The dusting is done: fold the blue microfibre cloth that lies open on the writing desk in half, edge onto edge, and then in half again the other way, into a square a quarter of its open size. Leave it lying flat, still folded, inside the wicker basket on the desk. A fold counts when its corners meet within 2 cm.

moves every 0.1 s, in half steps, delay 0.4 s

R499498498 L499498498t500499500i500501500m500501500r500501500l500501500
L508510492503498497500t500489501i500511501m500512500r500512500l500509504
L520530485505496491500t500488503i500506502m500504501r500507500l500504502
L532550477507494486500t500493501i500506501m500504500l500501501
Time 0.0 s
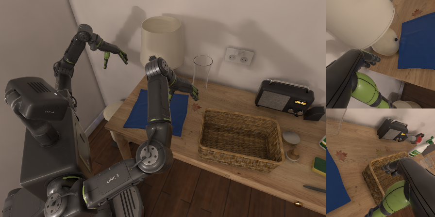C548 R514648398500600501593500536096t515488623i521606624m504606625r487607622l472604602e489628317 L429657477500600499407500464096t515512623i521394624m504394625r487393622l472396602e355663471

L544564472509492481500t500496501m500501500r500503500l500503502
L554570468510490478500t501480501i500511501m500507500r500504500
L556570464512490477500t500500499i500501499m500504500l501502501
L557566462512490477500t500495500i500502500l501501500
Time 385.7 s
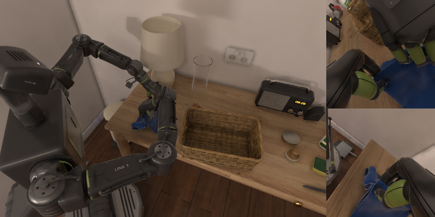C548 R475688404500600501409500541002t518543621i520561626m504558625r487555622l472555610e493642323 L484688433501600499409501540003t517458622i517439626m504442625r487447622l472445610e394624474

R546464475i498474489 L551462477i501528488
R550478474t502533481m502488494r501497499l500499500 L550474480t503467481m501514493r500501500l501501499
R540488478 L541484484t502466481
R526494484t503533481i499473488l500499500 L527492488r500501500l500501500
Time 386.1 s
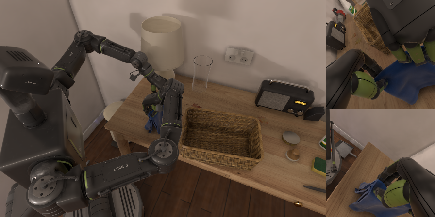C548 R484675400500600501409500541001t518542622i522560626m503556625r487553623l472553610e494635321 L494675428500600500409500541003t518459622i518439626m504443626r487450622l472448610e402618471

R511498491r500497499 L515496494
Ri499473488
Li497529487r500501500
hold
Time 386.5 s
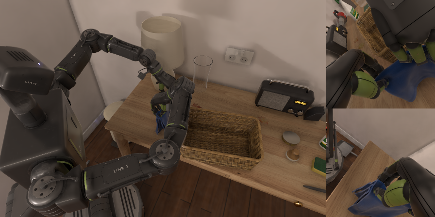C548 R491673397500600501409499541000t518542622i521560626m505556625r487552623l472553610e495634320 L501673425500600500409499541002t521458622i522439627m503444626r487450622l473449609e410616467

hold
Lt500466480
Lm501513494
hold
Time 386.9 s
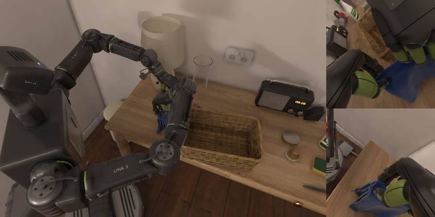C548 R492673397500600501409500541001t518542622i521560626m505556625r487552622l472552610e495634320 L502673425500600500409500540002t521458623i523439627m503444626r487451622l472449609e411616467

hold
R498500496 Lm502513494l500501500
Lt500465480
hold
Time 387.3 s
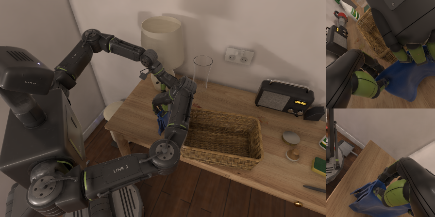C548 R492673397500600501409500541001t518542622i521560626m505556625r487552622l472552610e495634320 L502673425500600500409500540001t521458623i523440627m502445626r487451622l472449609e411616467

Lr500501500
Li496530487
Lm503513493
Ll500501500
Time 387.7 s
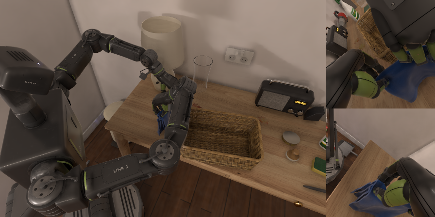C548 R492673397500600501409500541001t518542622i521560626m505556625r487552622l472552610e495634320 L502673425500600500409500540001t521458623i523439627m502446626r487451622l472450609e411616467

Lt500464479r500501500
hold
hold
hold
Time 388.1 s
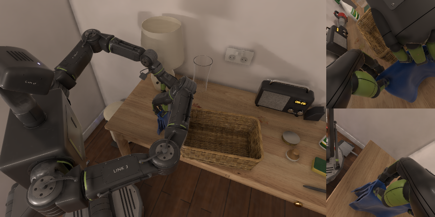C548 R492673397500600501409500541001t518542622i521560626m505556625r487552622l472552610e495634320 L502673425500600500409500540001t522459623i523440627m505446626r487452622l472450609e411616467

hold
hold
hold
hold
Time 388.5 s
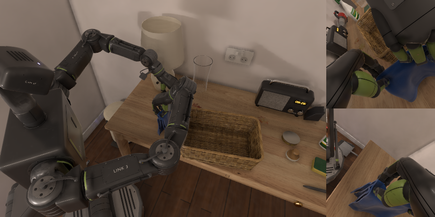C548 R492673397500600501409500541001t518542622i521560626m505556625r487552622l472552610e495634320 L502673425500600500409500540001t522458623i523440627m506446626r487453622l472451609e411616467

R498496496 L499494498499500498500
R498478496498500495500 L500476500498500495500
R498456496495500489500 L501454502495500489500
R497436497493500484500e491444515 L501432502493500484500e475486507
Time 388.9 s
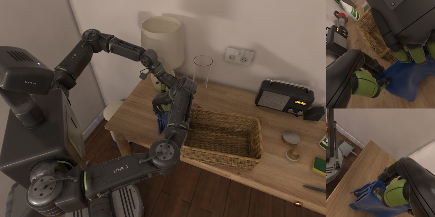C548 R492673397500600501409500541000t518542622i521560626m505556625r487552622l472552610e495634320 L502673425500600500409500540001t522458623i523440627m506446626r487453622l472451609e411616467

R498424496491500480500e487432515 L500418500493498479500
R502418495489500474500 L501416497491498475500m499514493
R506422489488498473500t503534480 L503422492488498473500
R513432475487492471500l500499500 L508434479488492473500
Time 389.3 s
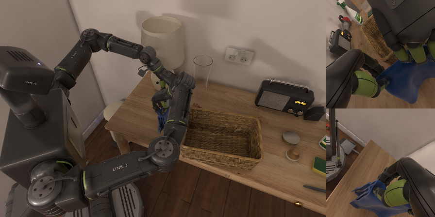C548 R492663397509600497409509540001t518542622i521560626m505555625r487551622l472552610e494627321 L502662425509599496409510540001t522458623i523439627m506445626r487453622l472451609e407615468

R522444455489488470500 L514446461491486475500i496531486
R528456440491486474500m500488494 L518456446495486478500
R532462429491488475500e503464457 L521466438496486480500
R536470427491488475500e504468450 L524474435494486481500
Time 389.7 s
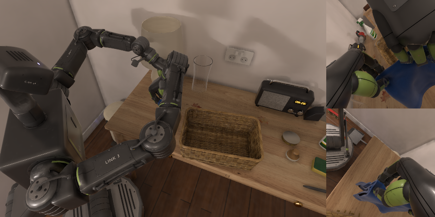C548 R495648394526596490411528537001t518542622i521560626m505555625r487551622l472552610e490613323 L504649423526596489411528537000t521458623i523439628m502446626r487453622l472451609e401613470

R541478429491488474500e504476450 L524480435493486479500
R550486439491490475500e506488458 L533488442493488479500
R559494450492494477500e503492468 L544494452494492481500
R570498465494498481500 L562498468495496483500
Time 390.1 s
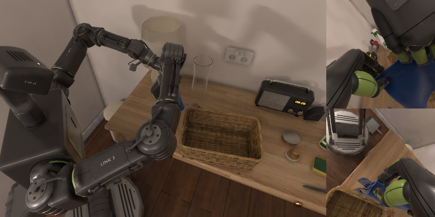C548 R502640381545588488415547526000t519541623i521559626m506555625r487551622l472551610e491605314 L509641410541591489413542526000t521457623i522439628m502446626r487453622l472451609e405608467

R575500476495500483500i499474488 L576500480497498484500
R578500483495500485500 L582500488497498484500
R577500486496500486500 L584500492496498486500
R576500484498500486500i499474488 L582500492497500488500
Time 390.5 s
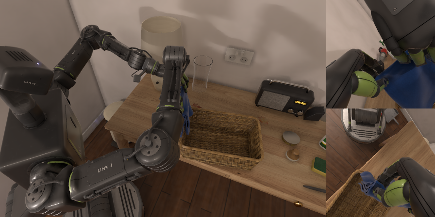C548 R517638370561578486424562518000t519541623i521559626m506554625r487551622l472551610e492603307 L521640399554583487419556519000t521457623i522439628m502445627r487453622l472451609e416611463

R577502481498500486500 L580502489499500487500m503515492e556526462
R580506478496500486500t502536479 L580506484499498487500e559524454
R580512478497502488500 L582512483498498490500e557528451
R580520478498502490500 L580518484499498492500
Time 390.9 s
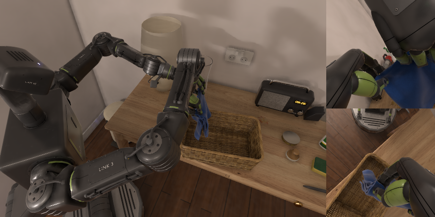C548 R532638368567573485429569517000t519541623i520559626m506554625r487551622l472551610e492604309 L537640397560578485424562518000t521457623i522438628m502445627r487453622l472451609e429617457

R578524479498500490500r500498499 L579522487499498492500
R575530478497500488500 L577528486499498492500
R572536479497500488500 L573534487499498492500
R564546481497500488500 L565546489498498490500
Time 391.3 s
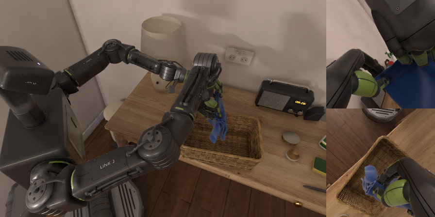C548 R552642363573567483435575516000t519541623i522558626m506554625r487551622l472551610e492607313 L557643392566574484428567517000t522457622i523438628m506445627r487453622l472451609e440622447

R556556484497500488500 L558556492498498490500
R546564486498500490500 L546566495499498492500
R534564487498500490500 L536564497499498492500
R524558490499500492500 L525560498499498494500
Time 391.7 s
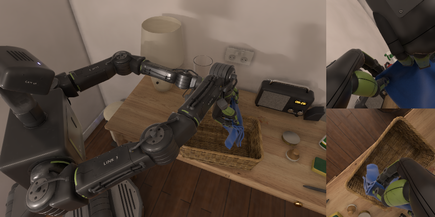C548 R565649360577562482440579514000t519541623i522558626m506554625r487550622l472551610e492613319 L571650389569570483432571517000t522456622i523438628m506445627r487453622l472451609e451631433

R516550491499502494500 L517552499499498494500
R510536493 L510538502
R505524496500500496500 L504528505
R500512496 L499512507
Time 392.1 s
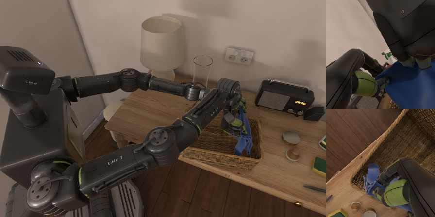C548 R574662358580557481445582513000t519541623i522558626m506554625r487550622l472551610e493621320 L579663387572567482435574516000t522456622i523438628m506445627r487453622l472451609e455644420

L495504504
R497500497
hold
hold
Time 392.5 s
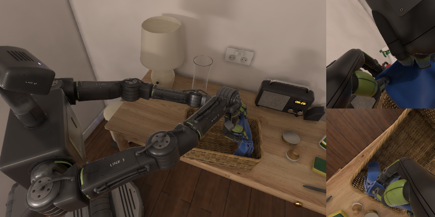C548 R576668358582555481447584513000t519540623i522558626m506554625r487550622l472551610e494624320 L582669387573566482436575515000t522456622i523438628m506445627r487453622l472451609e457648413

hold
hold
hold
hold
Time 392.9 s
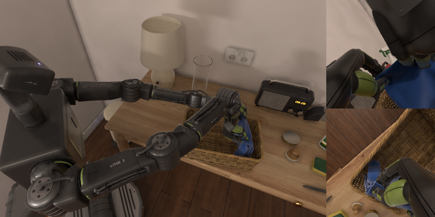C548 R576668358582555481447584513000t519540623i522558626m506554625r487550622l472551610e494624320 L581669387573566482436575515000t522456622i523438628m506445627r487453622l472451609e457649413

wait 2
R497500497 L496500506
R496512495 L493512505
R493526494e503506497 L491524504
R486536493500502504500e503510492 L485536505502498504500
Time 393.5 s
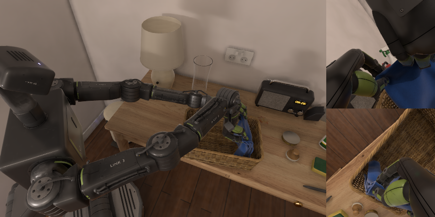C548 R576668358582555481447584513000t519540623i522558626m506554625r487550622l472551610e494624320 L582669387573566482436575515000t522456622i523438628m506445627r487453622l472451609e457649413

R476536495502502510500 L476538506503498507500
R464528503504500514500 L464526512503500512500
R455522507504500518500 L453522517503500516500
R451516508504502520500 L449516518504500518500
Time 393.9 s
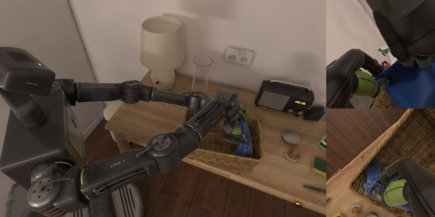C548 R575673357581556481446583513000t519540623i522558626m506554625r487550622l472551610e495625318 L580675386572567483435574515000t522456622i523438628m506445627r487453622l472451609e456652414

R455518507505502522500 L452518515505500522500
R461518506505500522500i498474488 L458518514506498524500
R467514504505500517500l500499500 L464514513505498522500
R475510502504502514500m499488494 L473510512503500516500
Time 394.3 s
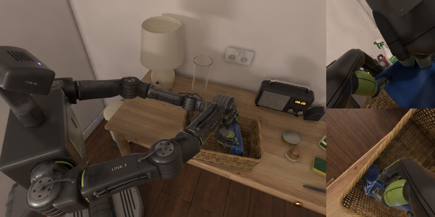C548 R567678359573566483436575515000t519541623i522558626m506554625r487550622l472551610e496627315 L572679388565574484428567517000t522457622i523438628m506445627r487453622l472451609e452651426

R482506499502502510500r501498500 L480506509503500512500
R488504499
Rt503536479i499473488 Lt499465479
hold
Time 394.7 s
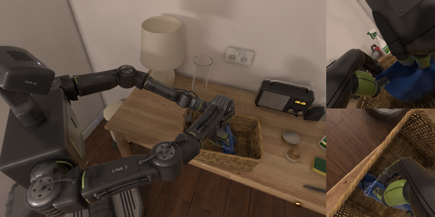C548 R560682361564575485427566517000t519541623i520559626m505554625r487550622l472551610e496629314 L565683390554583487419556519000t522457623i523438628m506445627r487453622l472451609e450642433

hold
hold
R491504500502500504500i498473487 L489504505502498505500
R483510501506498508500 L482510508506498513500e507460495
R475518502507498512500r500498499e504510494 L474514511510496517500e507446490
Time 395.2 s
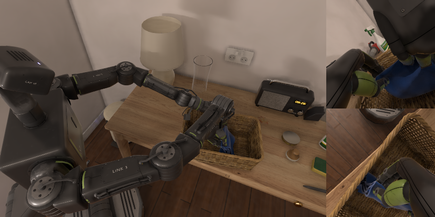C548 R558682361563577485425564517000t519541623i521558627m503554625r487550622l472550610e496629315 L564683390552585488418553520000t522457623i523439628m506445627r487453622l472451609e450639433

R469524505509498516500 L470520511512496521500e505446487
R467526506511498515500 L469524514512496523500e503460488
R467532506511496515500 L467528515512496523500e502474490
R469532505510498517500 L466530513513496525500e503490492
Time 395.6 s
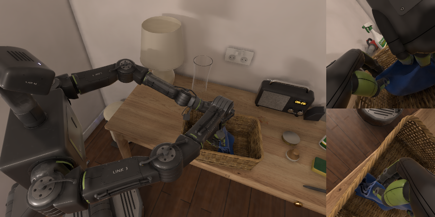C548 R555685362559580489422560518000t519541623i521558627m503554625r487550622l472550610e497630313 L560686391546589491414546521000t522457623i523439628m506445627r487453622l472451609e451633433

R468534507508500518500 L468534512511498526500e504506494
R468538507506500519500 L469536514509500526500e504522498
R468540507505500517500 L469538514509500525500e502524499
R470540507505500515500 L470538511506500524500e505526496
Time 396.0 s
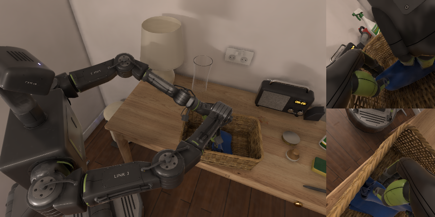C548 R548692364547588497414547521000t519542623i521559627m503554625r487550622l472550610e498634310 L553693394528596501406527522000t522458623i523439628m506445627r487453622l472451609e451627431

R473538503505500515500l500499500 L474534509507500521500
R478528501503500512500 L479526507505500517500
R485520500501500508500 L485520505503498512500
R491510500 L492510506502498505500
